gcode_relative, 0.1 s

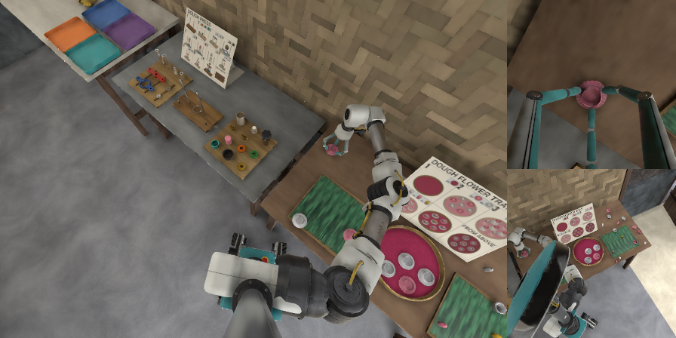R 698 -293 21, 0 0 -100, -93 37 0, 48, tips 0 -31 199, 26 15 199, -26 15 199. Base. Camera 57 3 1078, 38 8 -92, 20 -98 -1

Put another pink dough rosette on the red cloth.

G91 G1 X0.0 Y0.0 Z0.0 A0.0 B0.0 C0.0 S53.7
